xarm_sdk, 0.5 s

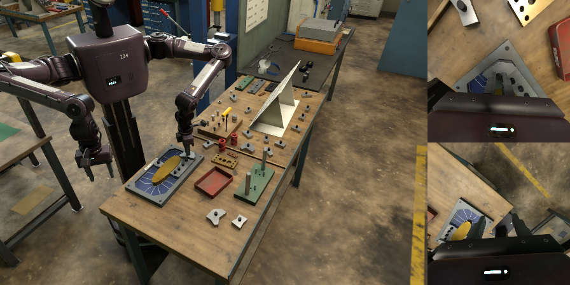R 477 -242 1082, 0 1 -100, -36 -93 -1, 59. L 379 164 920, 0 -1 -100, 95 -32 0, 13. Base. Camera 1314 -317 1826, -64 43 -63, 57 82 -2
right.set_servo_cartesian([476.6, -242.2, 1081.5, -179.6, 0.1, -20.8])
right.set_gripper_position(458)
left.set_servo_cartesian([379.2, 164.1, 919.9, -180.0, 0.5, 71.4])
left.set_gripper_position(97)
base.move(0.0, 0.0, 0.0)

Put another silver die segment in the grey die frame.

right.set_servo_cartesian([476.3, -242.3, 1081.6, -179.6, 0.1, -20.8])
left.set_servo_cartesian([380.7, 164.7, 910.8, -180.1, 0.6, 71.4])
left.set_gripper_position(3)
base.move(0.0, 0.1, 0.0)
